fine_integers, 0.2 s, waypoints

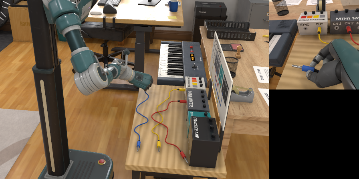R 379 94 53, 11 66 -74, 99 -13 3, 2, tips 16 35 124, 16 58 125, 7 45 63, -10 43 56, -22 42 51. Base. Camera 553 -1352 832, -14 86 -49, 98 17 2
37879,9392,5274,-19238,-17122,-7696,165,1634,3477,12412,1623,5822,12489,672,4463,6325,-1000,4273,5641,-2195,4212,5143,0,0,0

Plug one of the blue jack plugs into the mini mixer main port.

39979,5369,7099,-22181,-13947,-8176,0,1835,4477,12062,1723,4971,12239,661,4427,6441,-1022,4248,5625,-2128,4113,5223,31,2,2
